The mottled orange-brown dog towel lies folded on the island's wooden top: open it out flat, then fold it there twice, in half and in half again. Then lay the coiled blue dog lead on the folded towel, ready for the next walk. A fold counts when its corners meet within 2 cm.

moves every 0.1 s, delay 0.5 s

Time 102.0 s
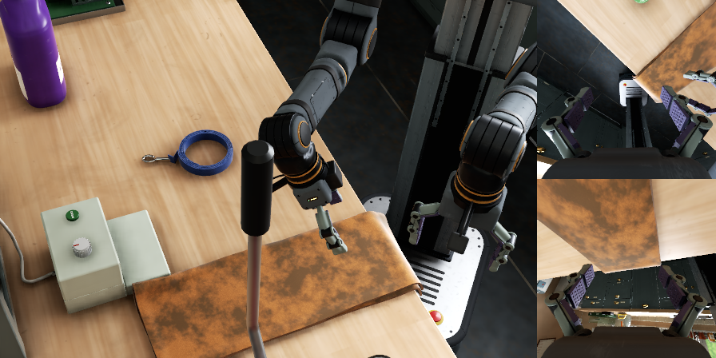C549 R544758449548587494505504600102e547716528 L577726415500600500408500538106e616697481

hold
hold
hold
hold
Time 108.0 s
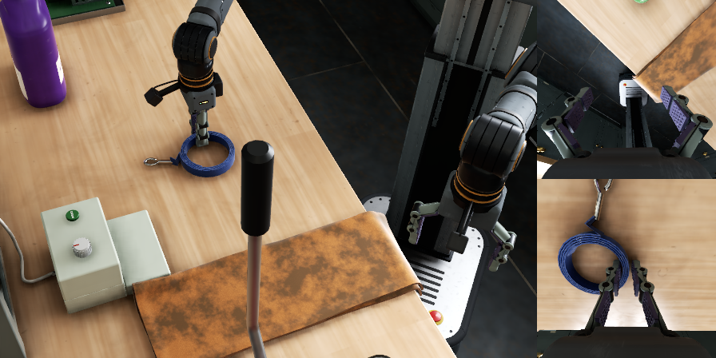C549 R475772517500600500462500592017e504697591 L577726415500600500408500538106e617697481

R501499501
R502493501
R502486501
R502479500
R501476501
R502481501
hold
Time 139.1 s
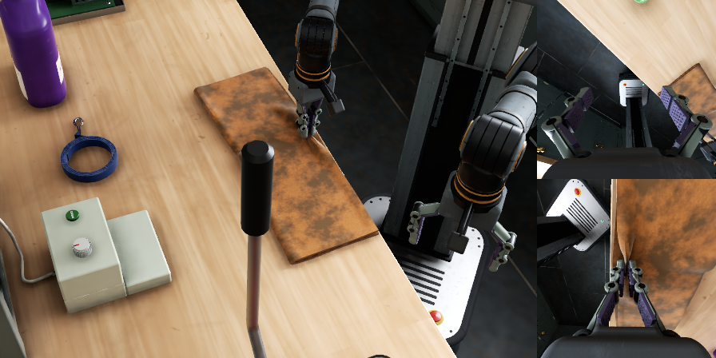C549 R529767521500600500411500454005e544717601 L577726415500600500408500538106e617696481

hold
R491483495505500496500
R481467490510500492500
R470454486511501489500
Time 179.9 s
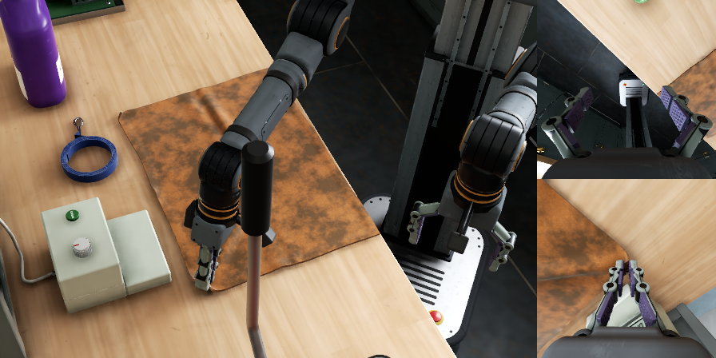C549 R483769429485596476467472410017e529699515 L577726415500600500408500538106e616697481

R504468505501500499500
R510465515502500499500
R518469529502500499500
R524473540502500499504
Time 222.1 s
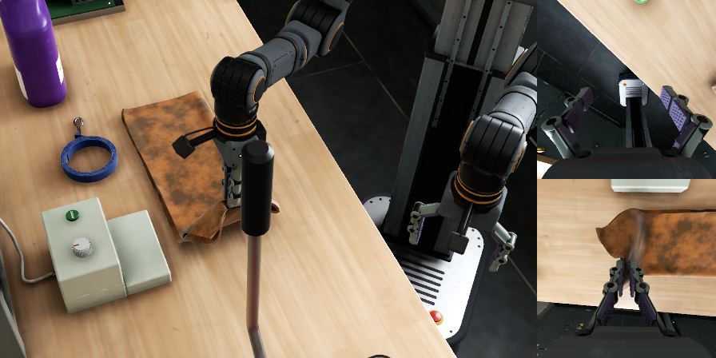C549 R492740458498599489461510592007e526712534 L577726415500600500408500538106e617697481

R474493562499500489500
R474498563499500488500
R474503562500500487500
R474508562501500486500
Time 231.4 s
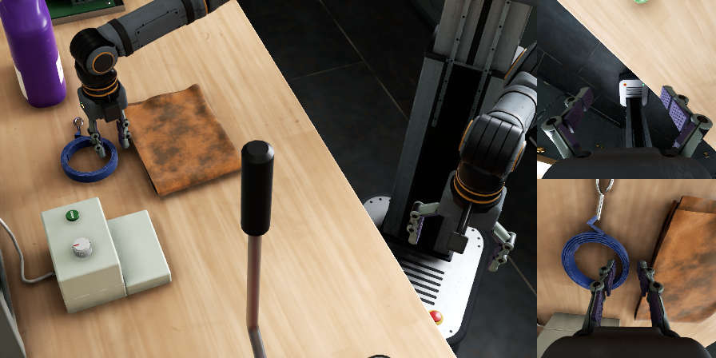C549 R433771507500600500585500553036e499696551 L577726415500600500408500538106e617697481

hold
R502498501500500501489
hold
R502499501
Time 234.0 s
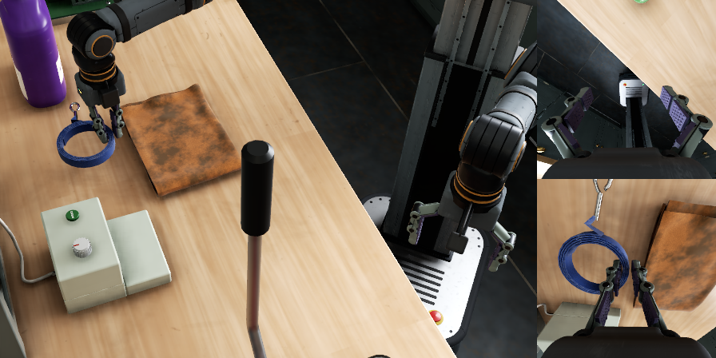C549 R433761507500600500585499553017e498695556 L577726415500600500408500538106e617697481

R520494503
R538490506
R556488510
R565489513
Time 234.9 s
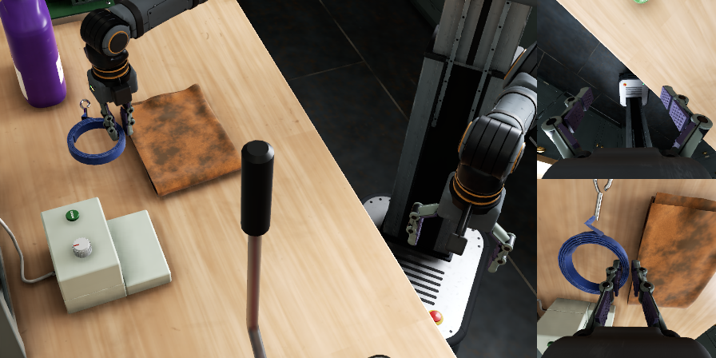C549 R445758509498600500585501553017e499697572 L577726415500600500408500538106e617697481

R552507509
R541510508
R527513505
R515516503
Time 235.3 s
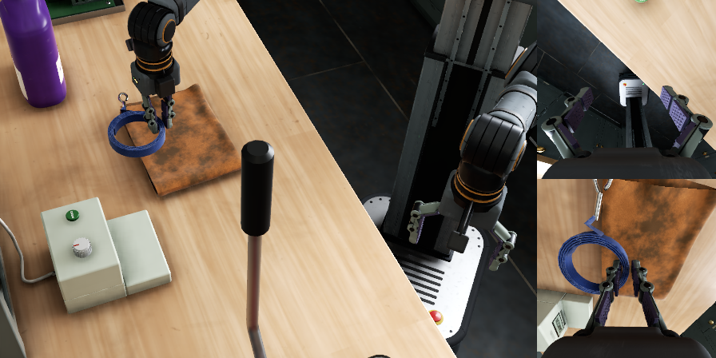C549 R461758512499600500585501553017e499693586 L577726415500600500408500538106e617697481

R508518502
R504513501
hold
hold
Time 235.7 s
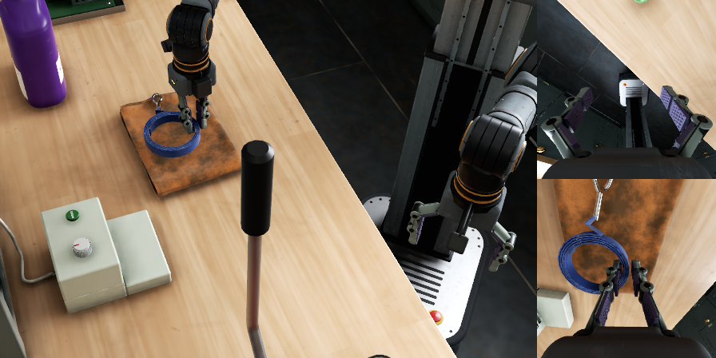C549 R476760514500600500584500554017e500691592 L577725415500600500408500538106e617697481

hold
R502499501
hold
R501499501500500500515
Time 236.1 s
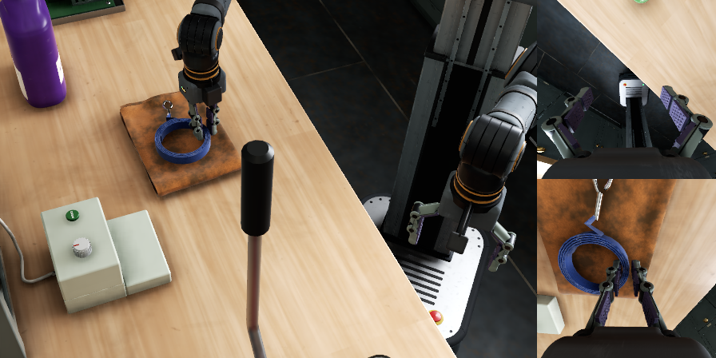C549 R478766515501600500585499553017e503695591 L577726415500600500408500538106e617697481

R501497501501500499504
R500496501503500497525
R500496500504500495500
R500494500505500494500
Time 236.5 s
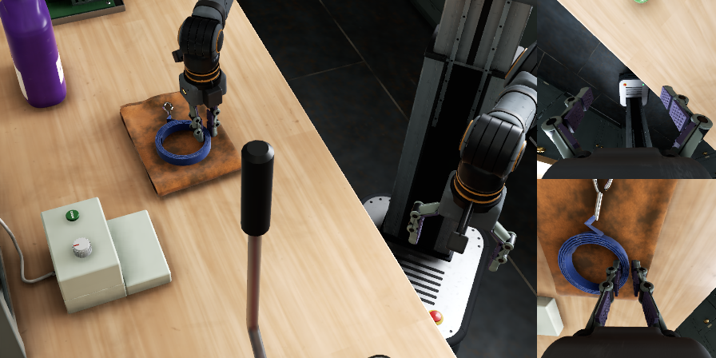C549 R478766515500600500585500553017e503696591 L577726415500600500408500538106e617697481

R501483500505500493500
R501470500506500493506
R502458502507500492500
R505452506508500491517
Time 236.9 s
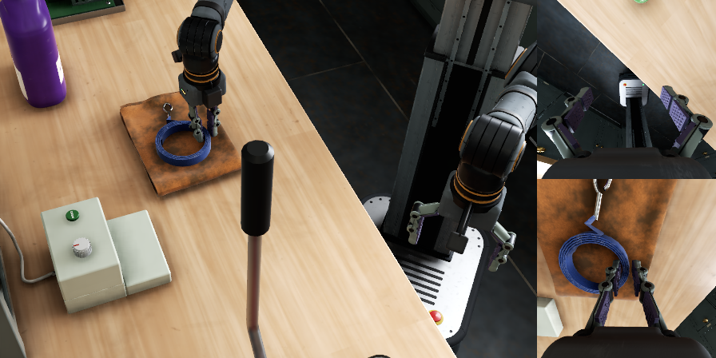C549 R478765515503600502584496553028e503697590 L577725415500600500408500538106e617697481

R511448514509500489500
R517444523511499488529
R522442530513500486500
R524444533513500485500
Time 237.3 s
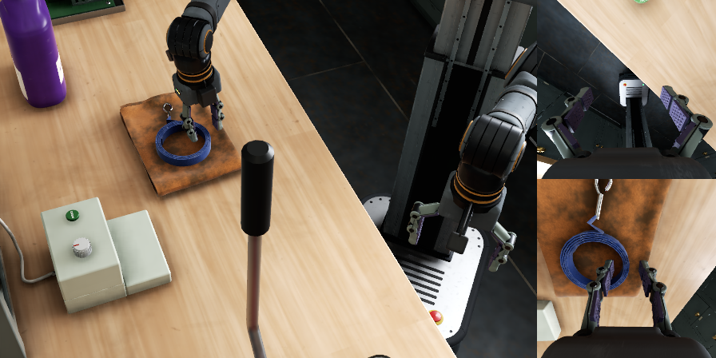C549 R478761514509599508584488553046e502697586 L577726415500600500408500538106e617697481

R519458526511500487500
R513475517
hold
hold
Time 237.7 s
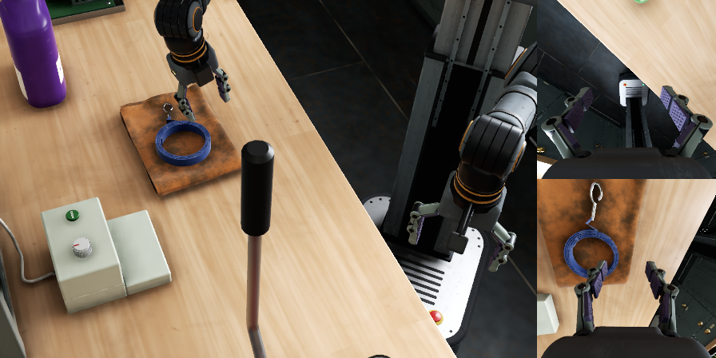C549 R481743519522596519581472551080e495687586 L577726415500600500408500538106e617697481

hold
hold
hold
R502498502
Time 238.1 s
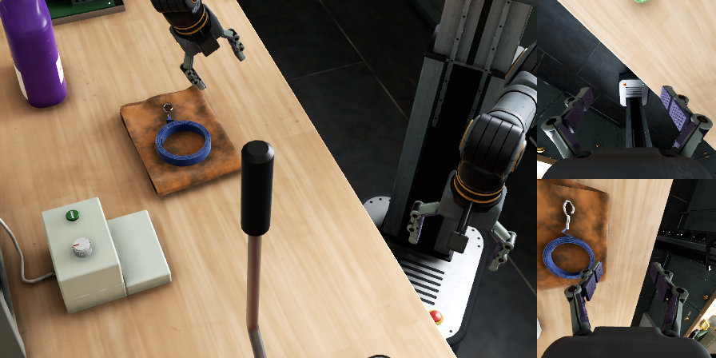C549 R486733525531591527578459548080e492678588 L577725415500600500408500538106e617697481

R502499502
hold
hold
hold
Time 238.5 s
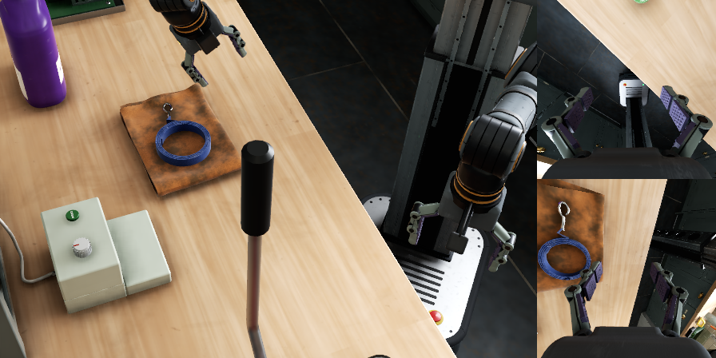C549 R486733525532591528577458547080e492678588 L577726415500600500408500538106e617697481

hold
hold
hold
hold
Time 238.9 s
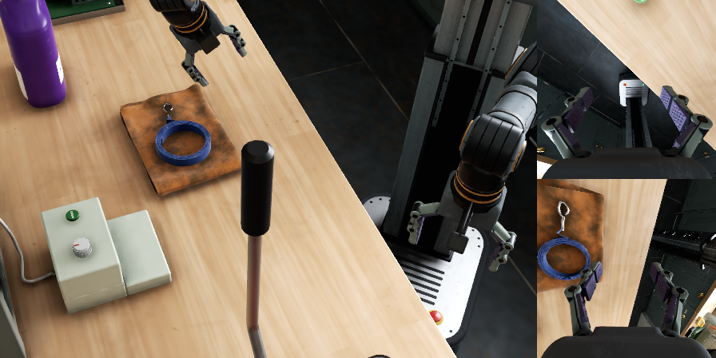C549 R486733525532591528577458547080e492678588 L577726415500600500408500538106e617697481

hold
hold
hold
hold
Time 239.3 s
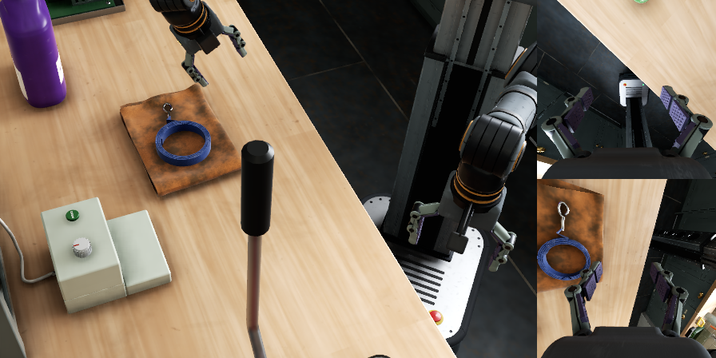C549 R486733525532590528577458547080e492678588 L577726415500600500408500538106e617697481

done
